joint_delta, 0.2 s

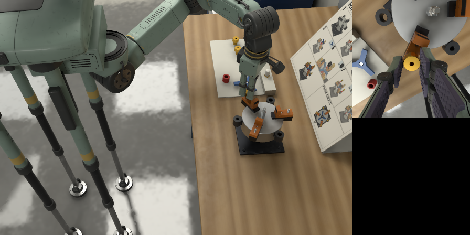R joints -42 107 67 106 -113 -107 147, 643 -106 159, 0 0 -100, -61 -79 0, 25. Torso joints 606. Base. Camera 409 -854 1009, 1 61 -79, 100 -6 -4

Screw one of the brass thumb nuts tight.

R500500501499500500498513
